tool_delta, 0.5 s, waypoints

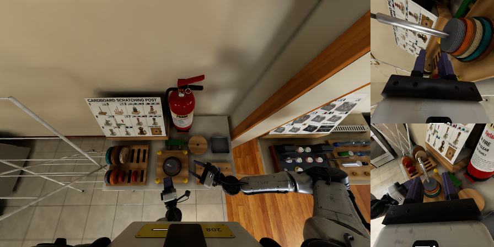R 43 630 17, -86 28 42, 44 0 90, 42. L -100 781 -46, -24 17 96, 16 98 -13, 30. Base. Head 0 69. Camera 912, 0 93 36, 100 0 0

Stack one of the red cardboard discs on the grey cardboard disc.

R500500500 L443462516459463462500 B500500500
